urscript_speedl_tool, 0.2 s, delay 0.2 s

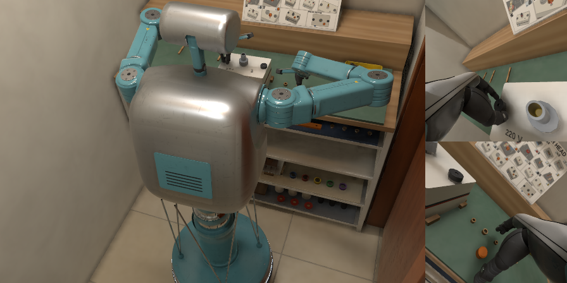R 242 1103 1248, 0 100 0, 32 0 95, 96, tips 15 -12 123, 21 102 125, 4 106 125. L -58 1050 1396, 0 100 1, 44 0 -90, 19, tips 15 -23 125, 15 -71 125, 6 -43 74. Base. Camera 1984, -8 74 66, 99 10 0

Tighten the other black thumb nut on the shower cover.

speedl(in_tool([0.000, 0.000, 0.000, 0.00, 0.00, 0.00]), a=5) # right
rq_move(0) # right
set_thumb([0.000, 0.000, 0.000]) # right
set_index([0.000, 0.000, 0.000]) # right
set_middle([0.000, 0.000, 0.000]) # right
speedl(in_tool([0.000, 0.000, 0.000, 0.00, 0.00, 0.00]), a=5) # left
rq_move(255) # left
set_thumb([0.005, -0.046, -0.016]) # left
set_index([0.009, 0.044, -0.012]) # left
set_middle([0.000, 0.003, -0.016]) # left
set_base([0.000, 0.000, 0.00])
